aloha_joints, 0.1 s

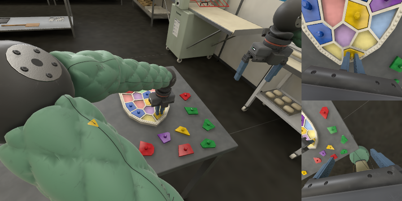R joints 101 18 -65 101 -73 115 -91, 638 68 307, 0 0 -100, 0 -100 0, 110. L joints -33 134 22 114 118 -60 56, 693 381 38, 0 0 -100, 31 -95 0, 13. Torso joints 530. Base. Camera 177 482 615, 72 -7 -69, -3 -100 8
[-0.579, 2.338, 0.386, 1.987, 2.062, -1.050, 0.971, 0.12, 1.769, 0.320, -1.135, 1.759, -1.275, 2.011, -1.595, 1.00, 0.530, 0.000, 0.000, 0.000]

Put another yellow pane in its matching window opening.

[-0.582, 2.336, 0.384, 1.986, 2.059, -1.047, 0.970, 0.09, 1.769, 0.320, -1.135, 1.759, -1.275, 2.011, -1.595, 1.00, 0.530, 0.000, 0.000, 0.000]
